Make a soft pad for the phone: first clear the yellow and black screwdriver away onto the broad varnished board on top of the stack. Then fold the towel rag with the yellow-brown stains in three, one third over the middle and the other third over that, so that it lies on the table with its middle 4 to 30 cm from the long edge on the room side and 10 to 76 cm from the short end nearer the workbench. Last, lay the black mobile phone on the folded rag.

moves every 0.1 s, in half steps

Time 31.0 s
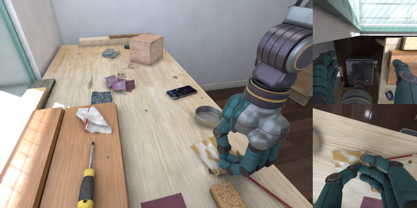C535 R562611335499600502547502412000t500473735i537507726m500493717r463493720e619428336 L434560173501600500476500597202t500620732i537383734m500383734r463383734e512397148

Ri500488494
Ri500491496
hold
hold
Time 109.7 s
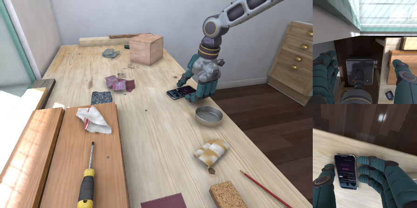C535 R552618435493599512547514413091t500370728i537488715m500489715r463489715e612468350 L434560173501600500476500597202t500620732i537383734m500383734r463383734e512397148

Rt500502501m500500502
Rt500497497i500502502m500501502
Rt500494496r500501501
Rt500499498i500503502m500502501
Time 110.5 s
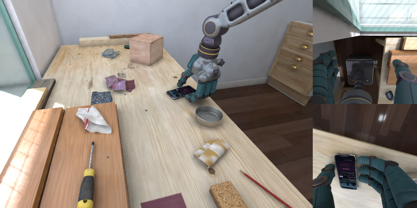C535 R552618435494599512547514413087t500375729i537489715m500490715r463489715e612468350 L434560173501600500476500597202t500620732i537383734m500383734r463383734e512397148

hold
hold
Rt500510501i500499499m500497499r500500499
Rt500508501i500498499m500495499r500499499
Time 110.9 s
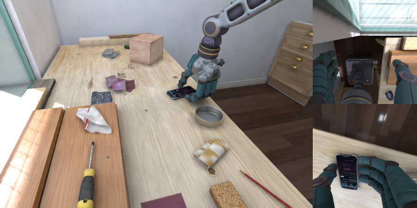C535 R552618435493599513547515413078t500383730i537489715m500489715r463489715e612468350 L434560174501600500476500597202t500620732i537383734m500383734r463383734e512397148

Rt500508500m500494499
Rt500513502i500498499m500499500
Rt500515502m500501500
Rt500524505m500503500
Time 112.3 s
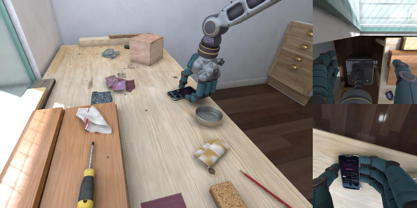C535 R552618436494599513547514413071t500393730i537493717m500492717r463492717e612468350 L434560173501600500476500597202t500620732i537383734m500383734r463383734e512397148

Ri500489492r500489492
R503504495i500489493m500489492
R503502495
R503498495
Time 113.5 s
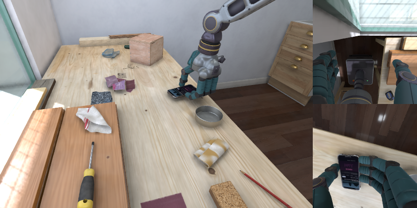C535 R552614435494599512547513413072t500392730i537492716m500491716r463491715e612465349 L434560174501600500476500597202t500620732i537383734m500383734r463383734e512397147

R503470497
Re492492502
hold
R500496500
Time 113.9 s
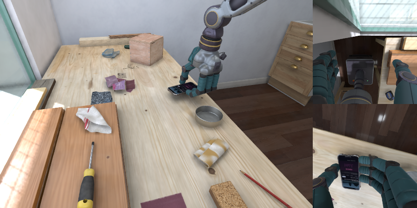C535 R552610435494599512547513413072t500392730i537492716m500491716r463491715e612461349 L434560173501600500476500597202t500620732i537383734m500383734r463383734e512397148

hold
R503490497
R504478484
R505466470
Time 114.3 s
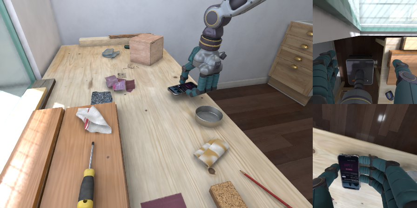C535 R553610434494599512547513413072t500392730i537492716m500491716r463491715e613460349 L434560174501600500476501597202t500620732i537383734m500383734r463383734e512397148

R506460451502500501500
R511464437500498502500
R513476420500494500500
R514488408498492500500
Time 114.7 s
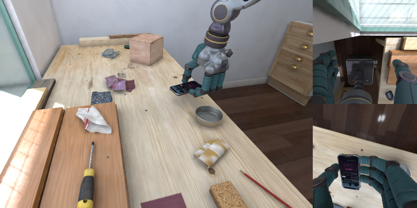C535 R554603422494599514548515414072t500392730i537492716m500491716r463491715e617447344 L434560173501600500476500597202t500620732i537383734m500383734r463383734e512397147

R514496398496490501500
R516498397496490501500
R514496398496490501500
R515496395496492501500e504462483
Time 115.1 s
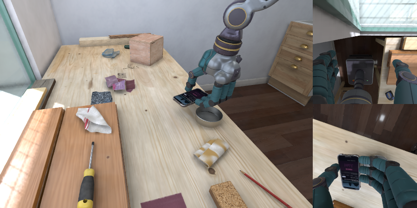C535 R557603402493599514554515417072t500392730i537492716m500491716r463491715e621436339 L434560174501600500476500597202t500620732i537383734m500383734r463383734e512397148

R515498395496492501500
R516498397496492501500
R514498398496490501500
R516498397496490501500
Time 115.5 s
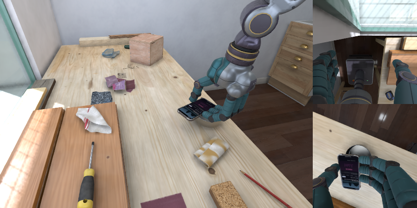C535 R559603381491599513558516420072t500392730i537492716m500491716r463491715e620426335 L434560174501600500476500597202t500620732i537383734m500383734r463383734e512397148

R515500395496490499500
R516500397496492499500
R513500404498492500500
R514502414498492500500
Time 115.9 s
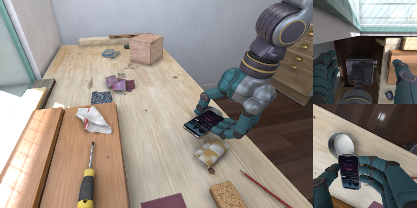C535 R562604363491599512563515424072t500392730i537492716m500491716r463491715e623421331 L434560174501600500476500597202t500620732i537383734m500383734r463383734e512397148

R513506427
R512510439
R511512446
R510512450
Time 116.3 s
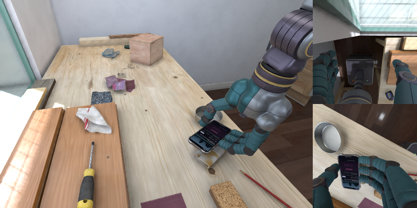C535 R564606349491599512565515426072t500392730i537492716m500491716r463491715e630425329 L434560174501600500476500597202t500620732i537383734m500383734r463383734e512397148

R509512454
R507508463
R506504476
hold
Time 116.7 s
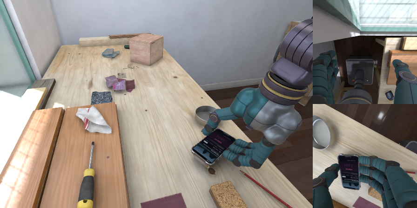C535 R565608341491599511565515425072t500392730i537492716m500491716r463491715e636430329 L434560174501600500476500597202t500620732i537383734m500383734r463383734e512397148

R501496498498500500500
hold
hold
hold
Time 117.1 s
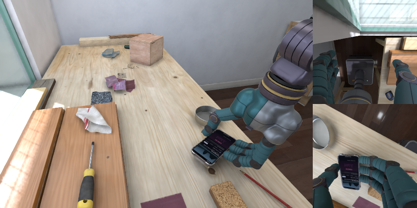C535 R565609341491599510565514425072t500392730i537492716m500491716r463491715e635429329 L434560174501600500476500597202t500620732i537383734m500383734r463383734e512397148

R502508500
R502518500
R500520502
R500510502
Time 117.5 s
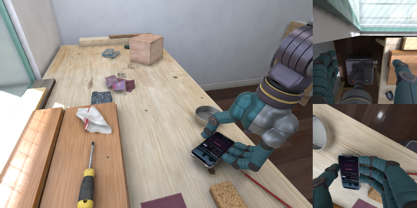C535 R565612341491599510565513425072t500392730i537492716m500491716r463491715e636434330 L434560174501600500476500597202t500620732i537383734m500383734r463383734e512397148

R499504502
R498504500
R499504502
R499504502
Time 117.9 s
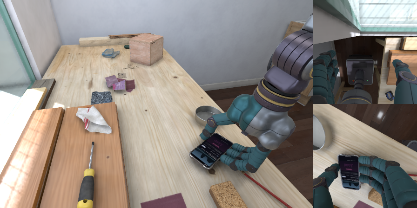C535 R565614342491599510565513425072t500392730i537492716m500491716r463491715e636436332 L434560173501600500476500597202t500620732i537383734m500383734r463383734e512397148

R500500502
hold
hold
R502498500t500504503i500496499m500496499r500497499
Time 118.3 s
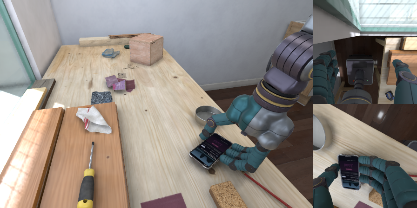C535 R564614342491599510565514425072t500392730i537492716m500491716r463491715e636437332 L434560173501600500476500597202t500620732i537383734m500383734r463383734e512397148

Rt500510506i500493498m500494499r500496499
Ri500492498m500492498r500494499
Rt500510506i500492497m500492497r500494498
Ri500491495m500492495r500494497
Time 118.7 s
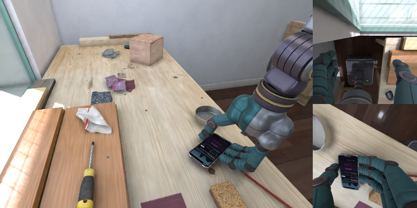C535 R564614342491599511565514425072t500389732i537490717m500489717r463489716e636437331 L434560173501600500476500597202t500620732i537383734m500383734r463383734e512397148

Rt500511506i500492494m500493495
Rt500509505i500494494m500496495r500497496
hold
hold
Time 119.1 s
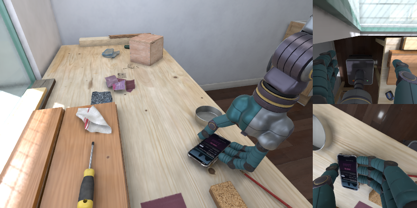C535 R564614342491599511565514425072t500386734i537486714m500486713r463486713e636437331 L434560174501600500476500597202t500620732i537383734m500383734r463383734e512397148

Rt500483493i500503502m500504503r500505503
Rt500477489i500506504m500507505r500508505
Rt500478489i500508505m500508506
Rt500489494i500503502m500502501r500501501
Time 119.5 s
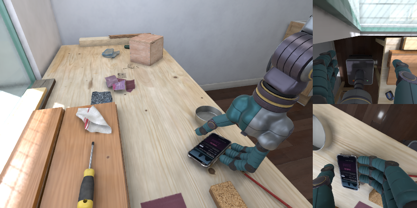C535 R564615342491599511565514425096t500367726i537491717m500492717r463492717e636437332 L434560174501600500476500597202t500620732i537383734m500383734r463383734e512397148

Rt500503502i500498499m500498498r500497499
R503496497t500508505m500496497r500497498
R506492492t500509505i500497498r500498499
R508478490e492478494
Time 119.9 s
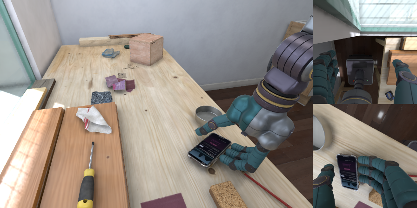C535 R564614342491599510565514425092t500370727i537490716m500490716r463490716e636437331 L434560174501600500476500597202t500620732i537383734m500383734r463383734e512397148

R508462492
R505444495t500502501
R505434497
R505426495
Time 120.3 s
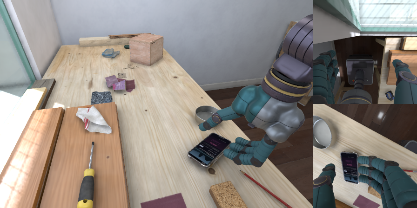C535 R566605341491599511565514425087t500374729i537489715m500489715r463489715e633424327 L434560173501600500476500597202t500620732i537383734m500383734r463383734e512397148

R505418495
R505424497
R503440497
R503464497
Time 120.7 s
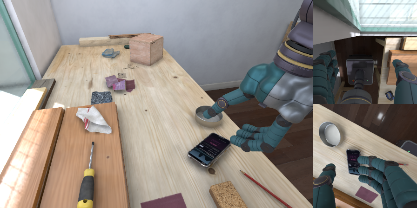C535 R566590340491599511565514425086t500374730i537489715m500489715r463489715e624405319 L434560173501600500476500597202t500620732i537383734m500383734r463383734e512397148

hold
R504494499
hold
hold
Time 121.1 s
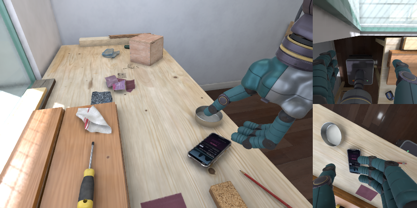C535 R566588340491599511565514425086t500374730i537489715m500489715r463489715e621402317 L434560174501600500476500597202t500620732i537383734m500383734r463383734e512397148

R503480495t500516504i500534514m500534514r500534514
R505460495t500545503i500579520m500579520r500579520
R506440492t500532502i500573517m500574517r500574517
R506434492t500517498i500560505m500558505r500559504e442428448
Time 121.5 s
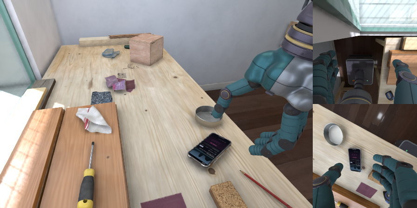C535 R567582339491599510565514425118t500408734i537554736m500554736r463555736e613393312 L434560174501600500476500597202t500620732i537383734m500383734r463383734e512397148

R507442494t500495497i500538499m500538499r500538499e461444452
R507460496t500488498i500531498m500530498r500530498e479466466
R504480499t500486500i500522499m500523499r500522499
Rt500482500i500520499m500516500r500516500
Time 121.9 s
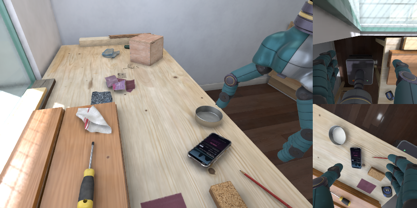C535 R568573339491599511565514425170t500400732i537598735m500598735r463598735e606383303 L434560173501600500476500597202t500620732i537383734m500383734r463383734e512397148

Rt500482500i500512501m500517500r500516500
Rt500490501i500509500m500509500r500509500
Ri500507500m500508500r500508500
Rt500495499
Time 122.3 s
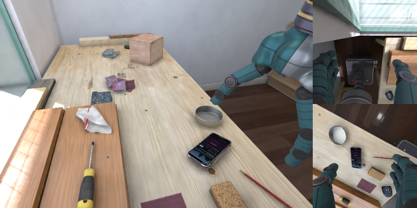C535 R567574339491599510565514425201t500384733i537612735m500613735r463613735e607384303 L434560174501600500476500597202t500620732i537383734m500383734r463383734e512397148

Rt500496499m500503500r500503500
R506496499
hold
hold
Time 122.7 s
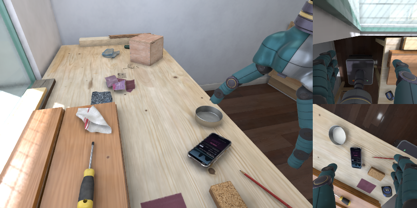C535 R568573339491599511565514425202t500380732i537617735m500617735r463617735e607384303 L434560174501600500476500597202t500620732i537383734m500383734r463383734e512397148

hold
hold
hold
hold
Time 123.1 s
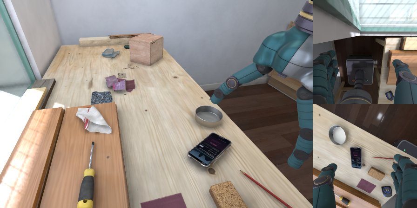C535 R568574339491599511565514425202t500380732i537617735m500617735r463617735e607384303 L434560174501600500476500597202t500620732i537383734m500383734r463383734e512397148

hold
hold
hold
hold
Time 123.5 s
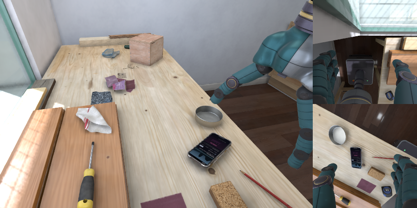C535 R568573339491599511565514425202t500380732i537617735m500617735r463617735e607384303 L434560174501600500476500597202t500620732i537383734m500383734r463383734e512397148

done
